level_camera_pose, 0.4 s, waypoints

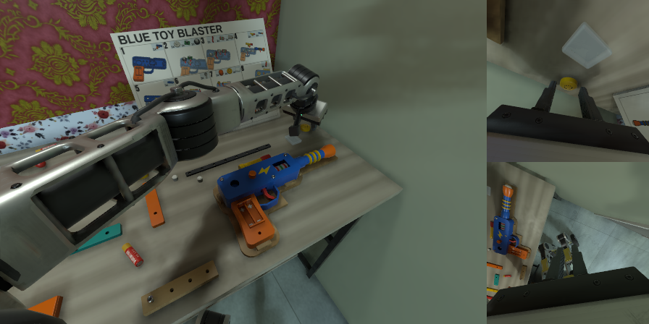R 322 93 138, 0 100 0, 89 0 -46, 15. L 199 357 530, 34 82 45, -80 0 60, 43. Base. Head 12 45. Camera 380, 0 71 71, 100 0 0
R581523284500600500589500454015 L550589383534582545420500560043 B500500500 E500500

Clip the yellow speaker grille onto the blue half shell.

L550590383534582546420500560034
